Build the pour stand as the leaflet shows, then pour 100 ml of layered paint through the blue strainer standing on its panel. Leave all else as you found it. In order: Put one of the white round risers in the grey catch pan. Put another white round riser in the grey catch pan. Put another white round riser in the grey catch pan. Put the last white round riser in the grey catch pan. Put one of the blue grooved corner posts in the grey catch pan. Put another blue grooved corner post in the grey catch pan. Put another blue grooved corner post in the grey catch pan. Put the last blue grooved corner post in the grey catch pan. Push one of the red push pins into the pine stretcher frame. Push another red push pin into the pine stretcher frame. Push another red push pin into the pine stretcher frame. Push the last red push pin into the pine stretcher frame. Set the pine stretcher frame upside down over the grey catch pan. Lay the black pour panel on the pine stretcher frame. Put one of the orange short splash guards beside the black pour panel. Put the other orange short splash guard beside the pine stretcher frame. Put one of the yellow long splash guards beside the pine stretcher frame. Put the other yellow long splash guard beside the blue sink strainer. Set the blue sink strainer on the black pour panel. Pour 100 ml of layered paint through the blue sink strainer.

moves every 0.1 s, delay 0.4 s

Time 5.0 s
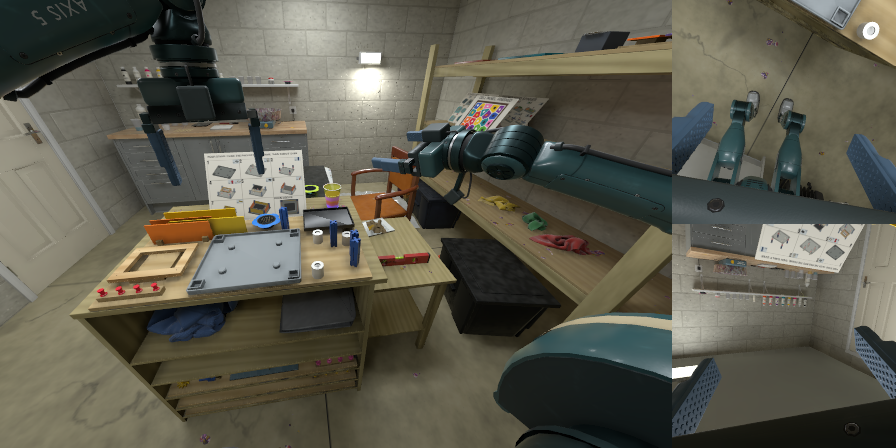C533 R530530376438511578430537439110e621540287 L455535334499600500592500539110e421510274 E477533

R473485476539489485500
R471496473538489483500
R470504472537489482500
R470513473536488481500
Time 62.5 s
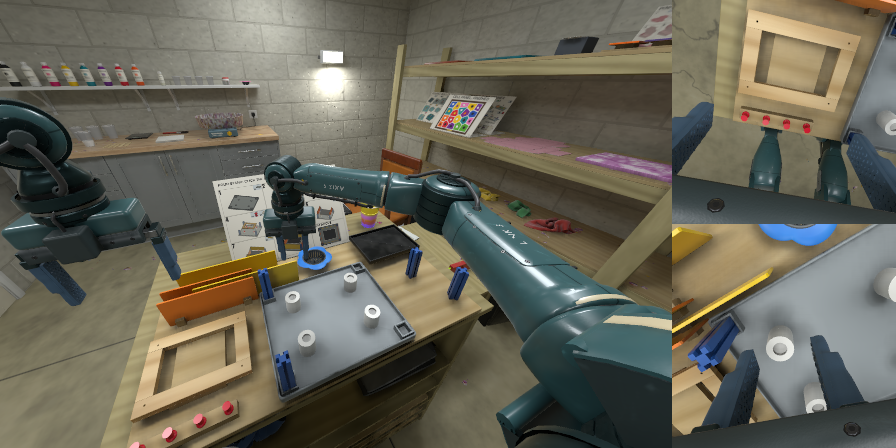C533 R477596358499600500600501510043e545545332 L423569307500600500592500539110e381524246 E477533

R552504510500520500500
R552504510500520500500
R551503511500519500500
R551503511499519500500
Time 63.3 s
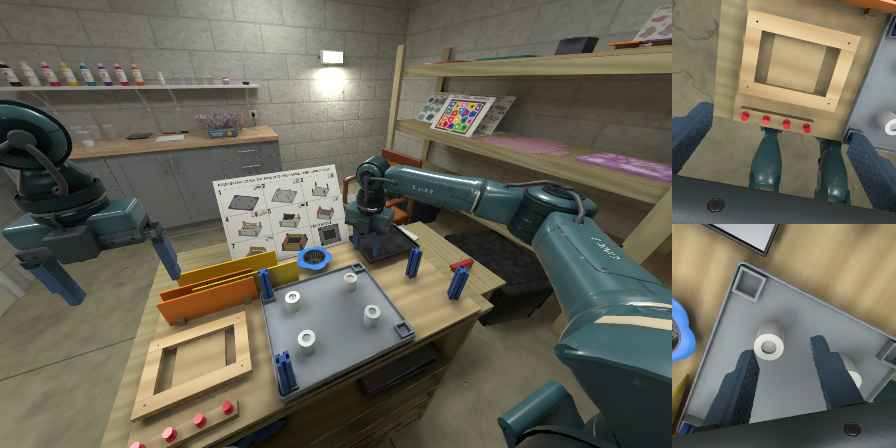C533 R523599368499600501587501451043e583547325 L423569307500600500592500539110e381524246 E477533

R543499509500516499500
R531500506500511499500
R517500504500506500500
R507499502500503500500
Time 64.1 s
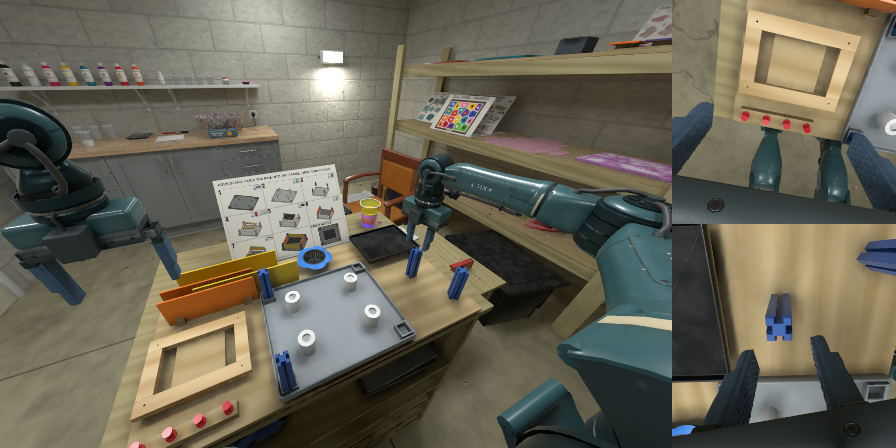C533 R558599375499600500557501418043e601546314 L423568307500600500592500539110e381523245 E477533

R501509502500506500500
R503516503500510500500
R504522504500512500500
R503524504500510500500
R501522502500505500500
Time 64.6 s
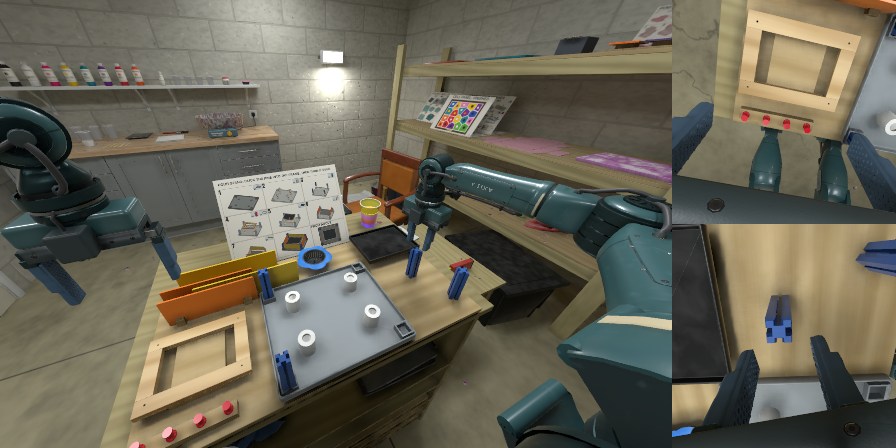C533 R558599375499600500556500417043e601546314 L423568307500600500592500539110e381523245 E477533

R500517501
R500511500
R500505500
hold
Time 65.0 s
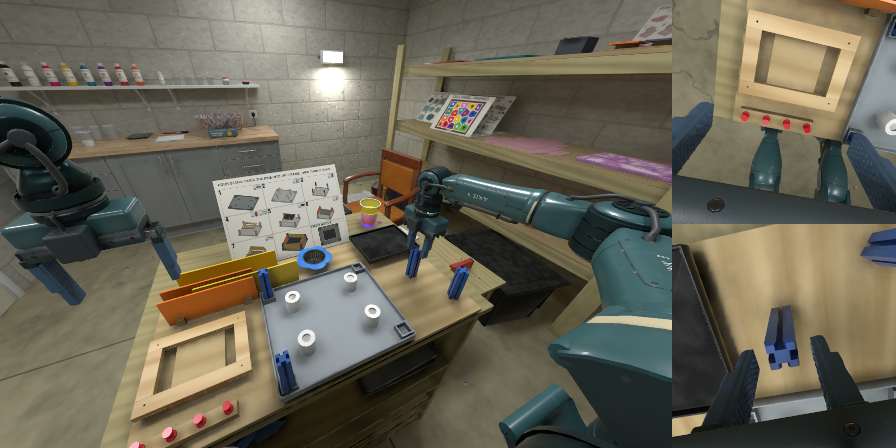C533 R559608377500600500542500409043e601548314 L423568307500600500592500539110e381523245 E477533

R500500500
R500500500500500500467
hold
hold
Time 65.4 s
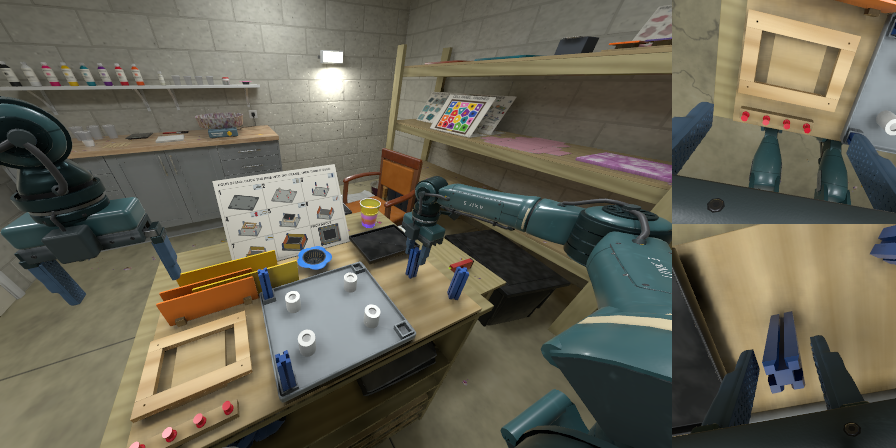C533 R559613377500600500541500409043e600550315 L423568307500600500592500539110e381523245 E477533

hold
hold
hold
hold
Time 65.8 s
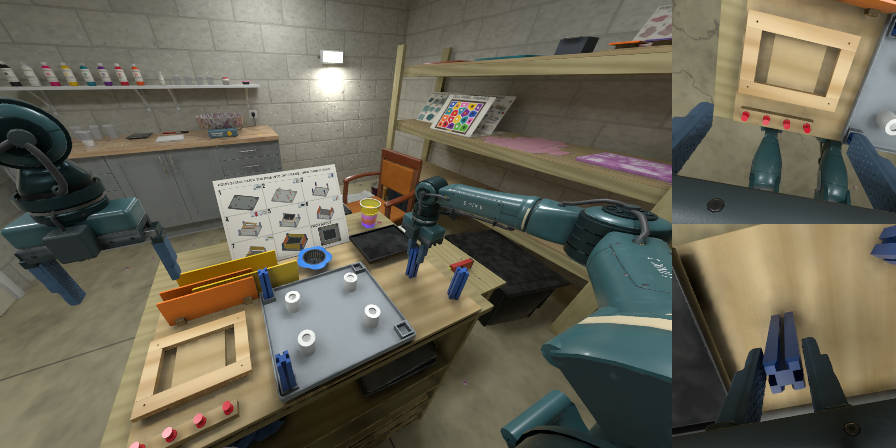C533 R559613377500600500541500409026e600550315 L423568307500600500592500539110e381523245 E477533

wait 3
R499494500
R497487500
R488477501
R478471502
R465475502500501500500
R456483503
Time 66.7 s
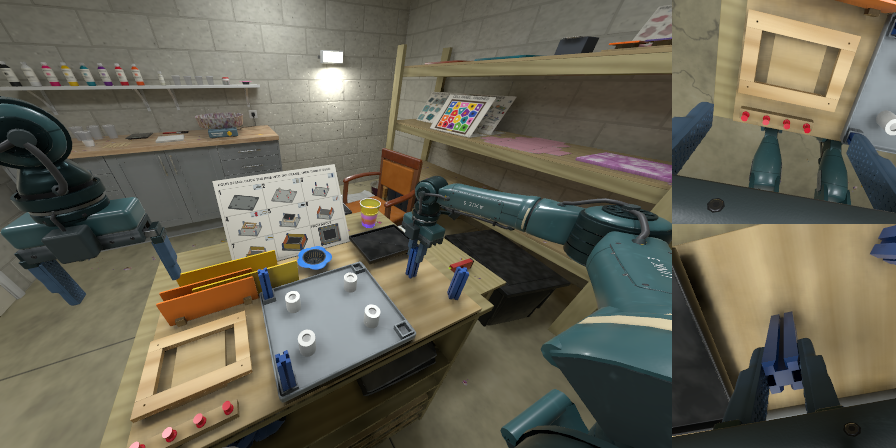C533 R559613377500600500541500409023e600550315 L423568307500600500592500539110e381523245 E477533

R450491504
R447498504
R447503503
R451505503
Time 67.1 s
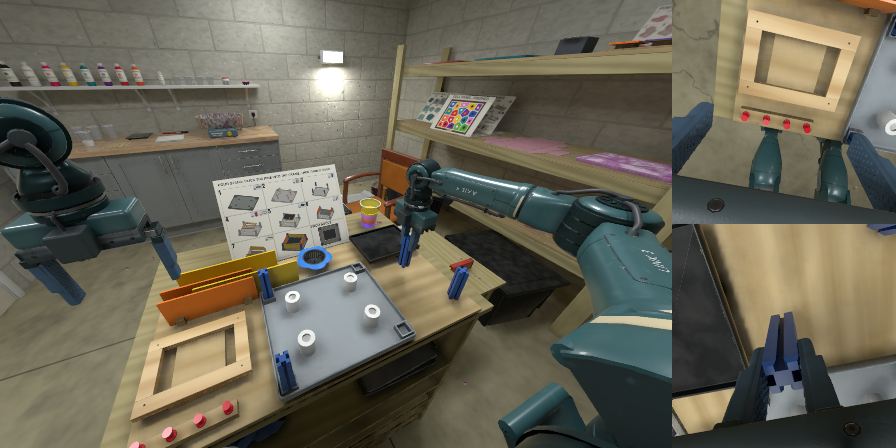C533 R550602378499600500541500409023e596547318 L423568307499600500592500539110e381523245 E477533

R462506503
R475506502
R488504501
R496501500
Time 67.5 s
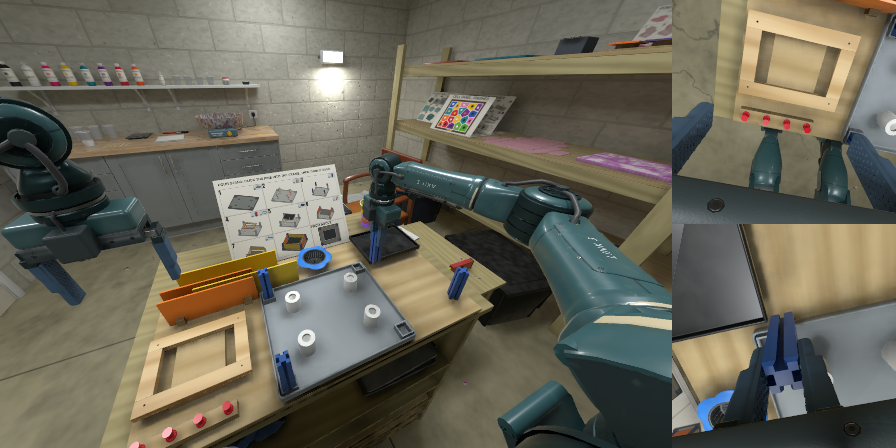C533 R527600379500600500540500409023e580547326 L423568307499600500592500539110e381523245 E477533

hold
hold
R504503501
R507506503
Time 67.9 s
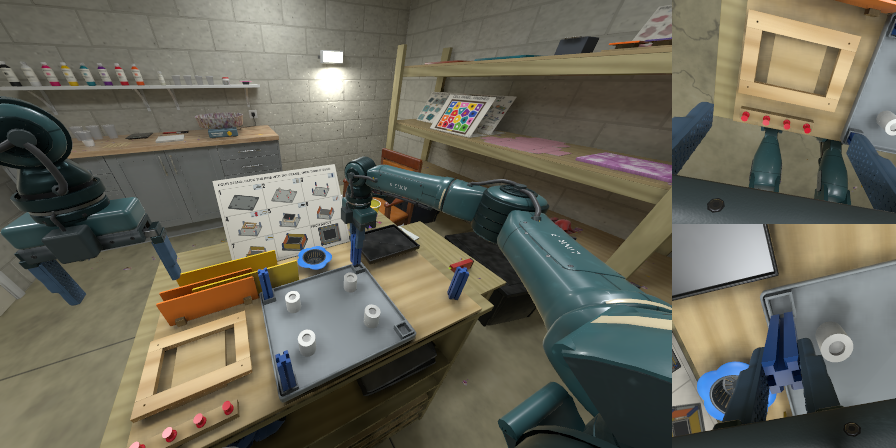C533 R515603380500600500540500409023e570549330 L423568307499600500592500539110e381523245 E477533

R508510504
R506513503
R504514501500501500500
R501513500
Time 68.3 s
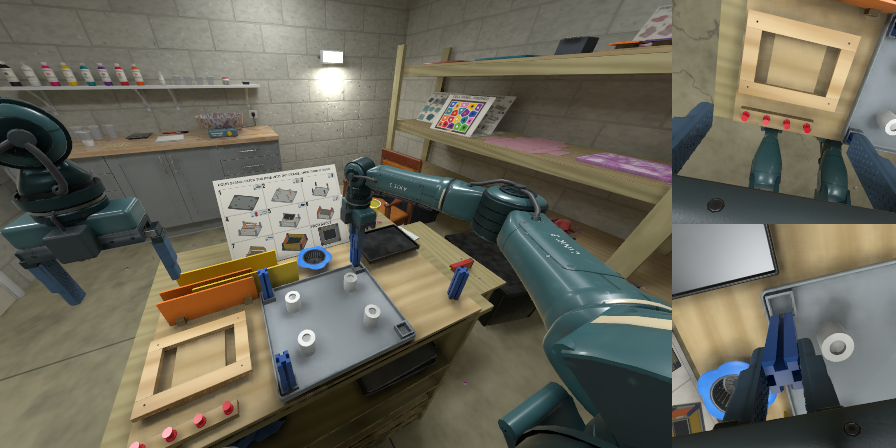C533 R516603380499600500540500409023e571549330 L423568307500600500592500539110e381523245 E477533

R500510500
R500508500e500498500
Re500498500
hold
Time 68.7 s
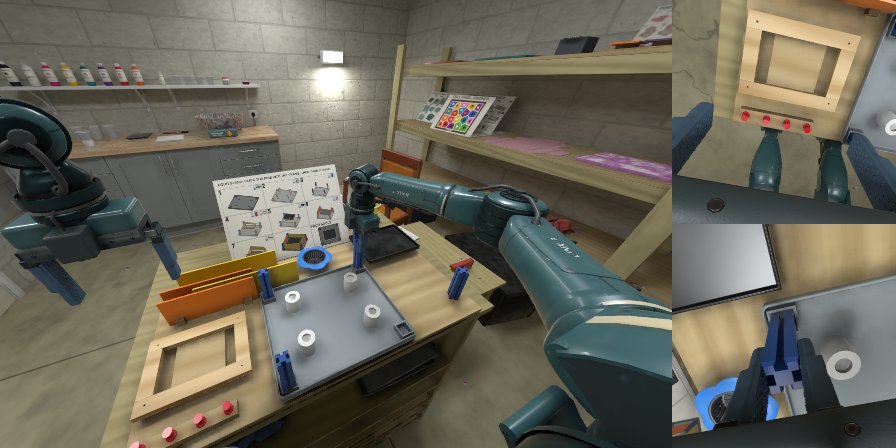C533 R518608381499600500540500408023e572551329 L423568307500600500592500539110e381523245 E477533

hold
hold
R500501500500500500517
hold
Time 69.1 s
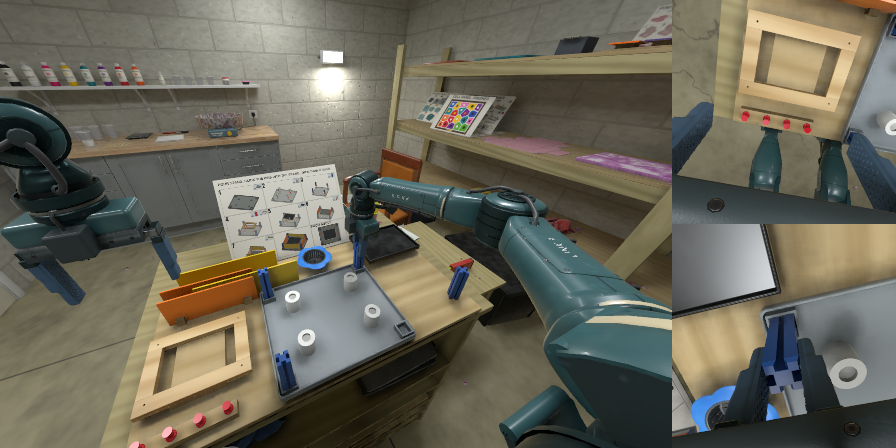C533 R518611381499600500540500408023e572551329 L423568307500600500592500539110e381523245 E477533

hold
hold
hold
hold
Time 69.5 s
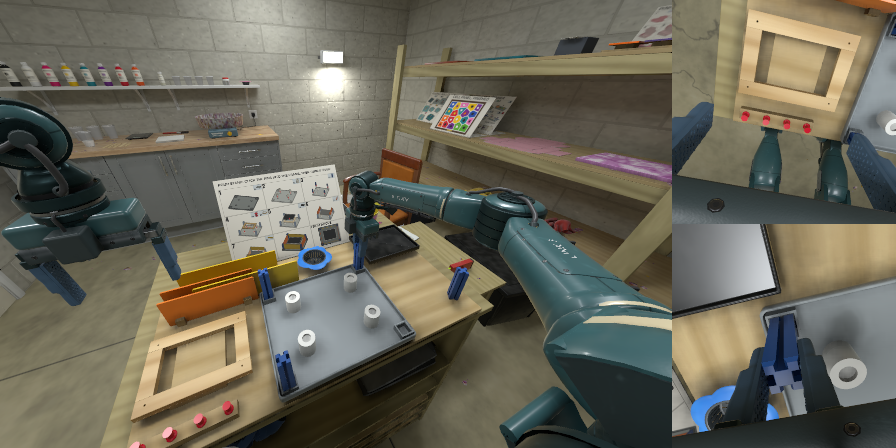C533 R518612381499600500540500408025e572552329 L423569307500600500592500539110e381523245 E477533

R500498500
R500491500
R500482500500500500503
R501471500
R505465499500501500500
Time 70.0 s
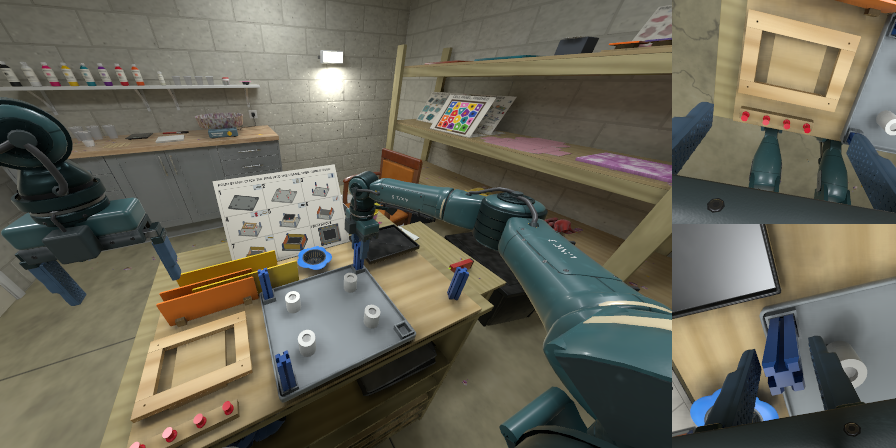C533 R518612381499600500540500408040e572552329 L423569307500600500592500539110e381523245 E477533

R516470494500504500500
R527481489500507500500
R538494485500510500500
R546502482500512500500
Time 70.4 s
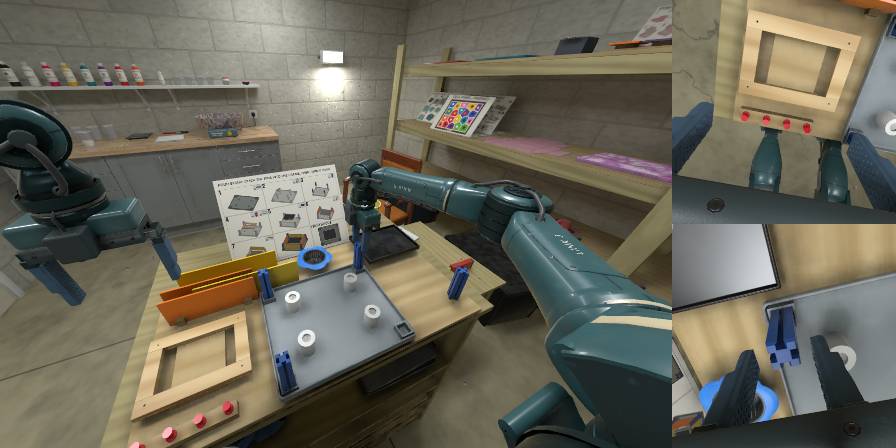C533 R518602381499600500540500408043e572549329 L423569307500600500592500539110e381523245 E477533

R549505481500513500500
R549506481499513500500
R548506481499512500500
R548505481500512500500
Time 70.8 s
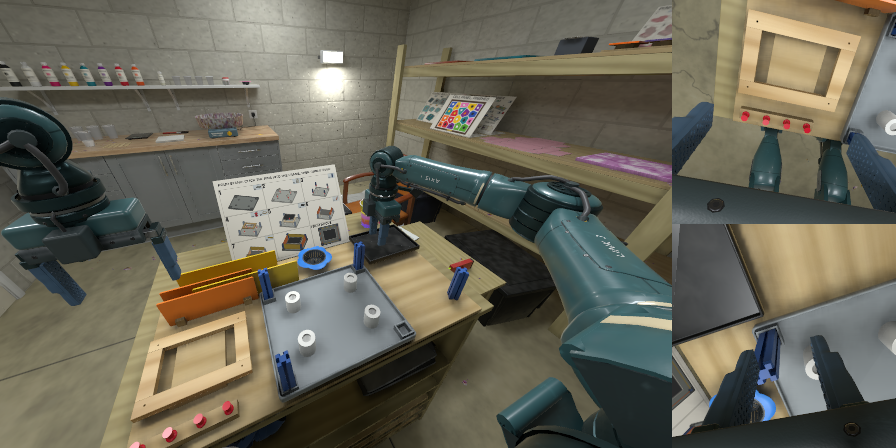C533 R532596376499600501528501404043e584545325 L423569307500600500592500539110e381523245 E477533

R549505481500513499500
R549504481499513499500
R547502481499512500500
R544501482500511500500
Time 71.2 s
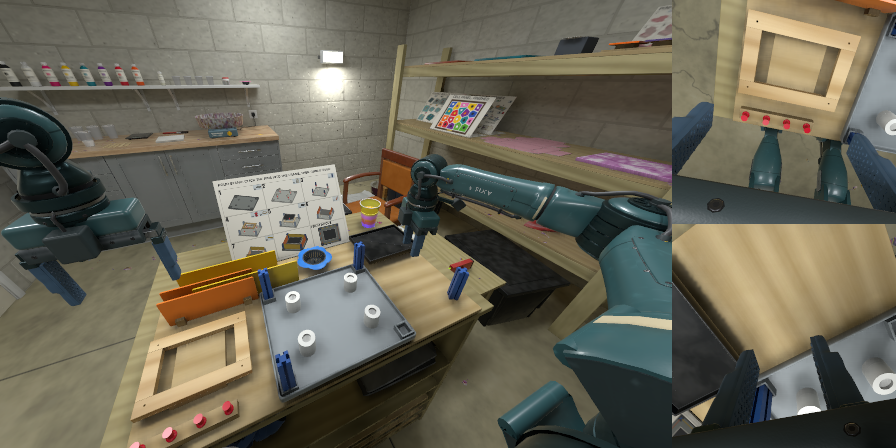C533 R554598367499600501509501400043e602546313 L423569307500600500592500539110e381523245 E477533

R535500486500509500500
R523499491499506500500
R511500496
R503500499
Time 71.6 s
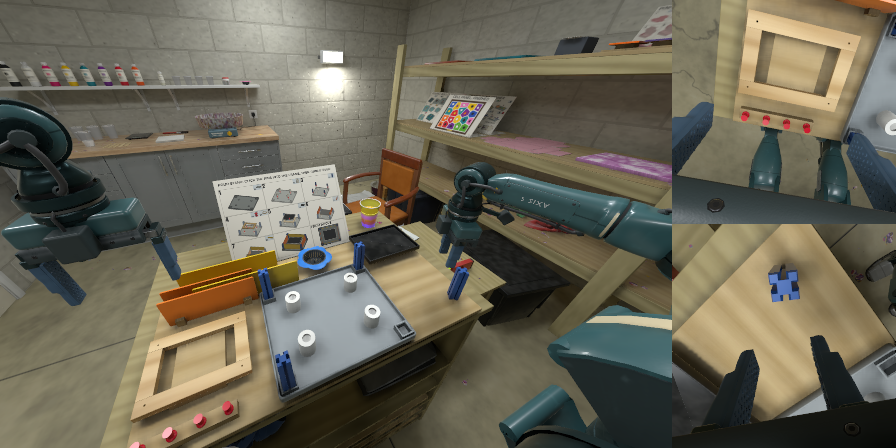C533 R575599359500600501490501401043e615546298 L423569307500600500592500539110e381523245 E477533

hold
hold
R500506501
R500513502
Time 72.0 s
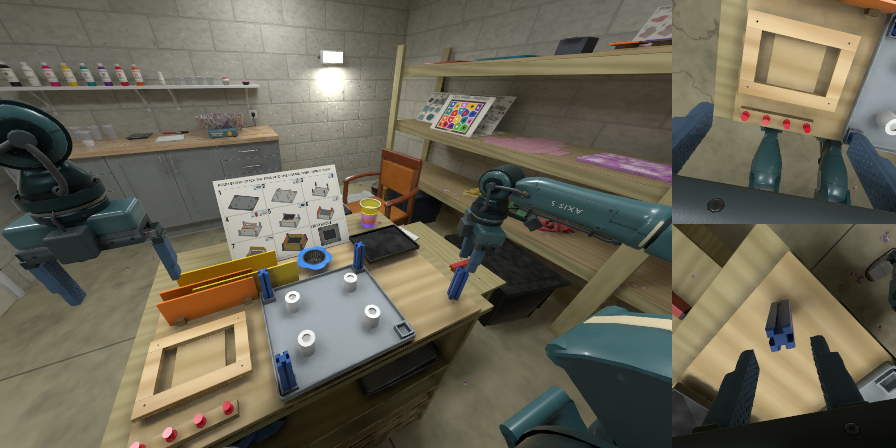C533 R583599356500600500482500402043e620545290 L423569307500600500592500539110e381523245 E477533

R500520502500501500500
R500524502
R501524501
R501520500
R500513500
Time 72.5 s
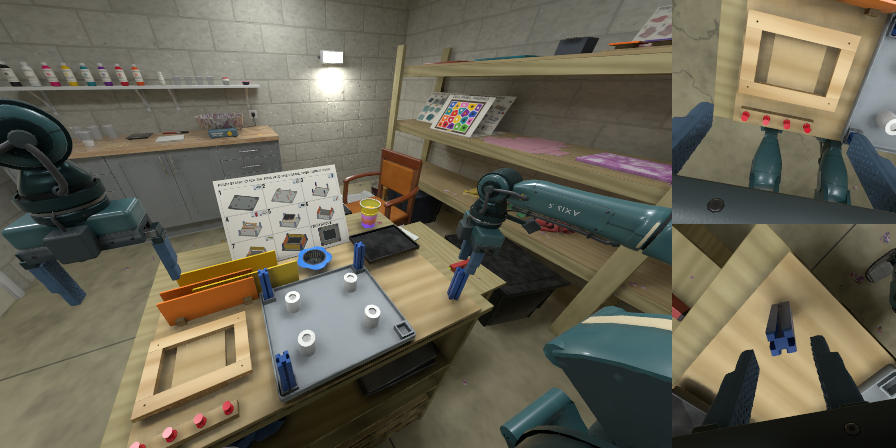C533 R584602356500600500482500402043e620545291 L423569307500600500592500539110e381523245 E477533

R499507500
hold
hold
R500500500500500500467
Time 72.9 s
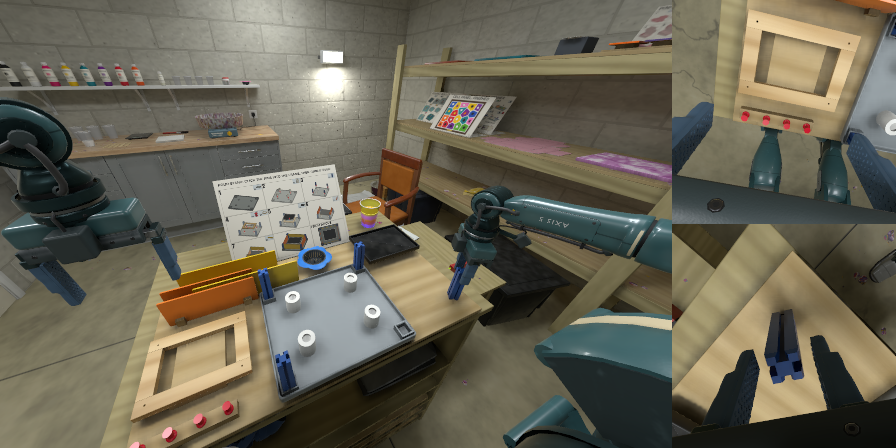C533 R584612357500600500482500402043e619546292 L423569307500600500592500539110e381523245 E477533

hold
hold
hold
hold
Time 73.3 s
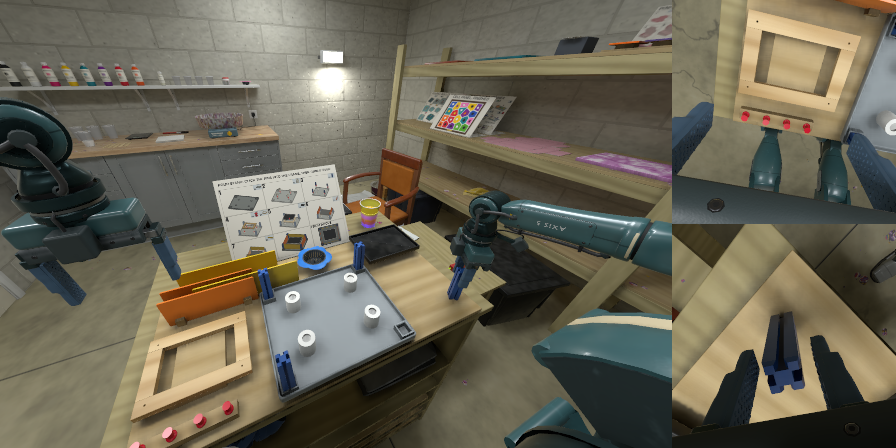C533 R584614357500600500482500402043e619546292 L423569307500600500592500539110e381523245 E477533

hold
hold
hold
hold
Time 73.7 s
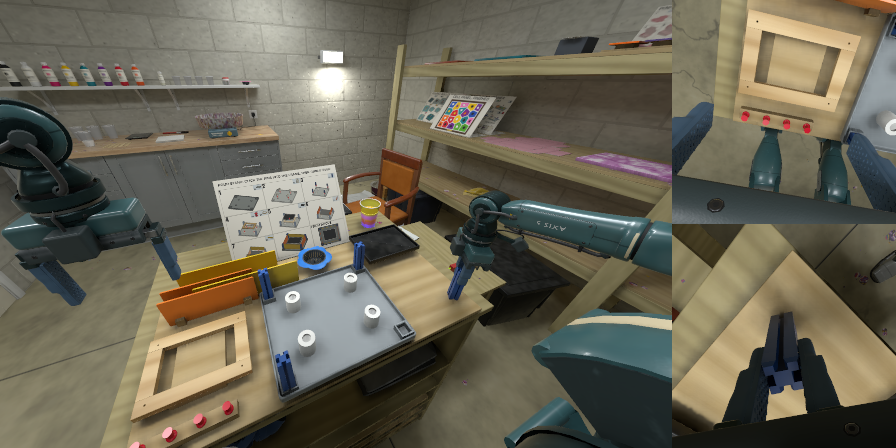C533 R584614357500600500482500402024e619546292 L423569307500600500592500539110e381523245 E477533

hold
R499495500
R497490498500499500500
R490487493500496500500
R480487487500492500500
R469489480500488500500
R461492475500486500500
R459494474500485500500
